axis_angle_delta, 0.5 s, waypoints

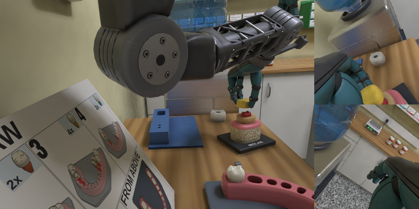R 590 -160 344, 0 0 -100, 100 0 0, 96, tips 15 -12 123, 21 106 124, 4 106 125, -13 107 122. L 396 34 134, 0 0 -100, -91 -41 0, 33, tips 15 -21 124, 24 -69 125, 7 -69 125, -11 -43 55. Base. Camera -210 235 323, 95 9 -29, 7 -99 -8

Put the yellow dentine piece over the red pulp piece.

right position: 0.0 0.0 0.0
left position: -0.3 -0.5 -0.7; gripper: 1.8; thumb: 0.1 -0.9 -0.2; index: -0.1 0.5 -0.1; middle: 0.0 0.5 -0.1; ring: 0.0 0.0 0.0
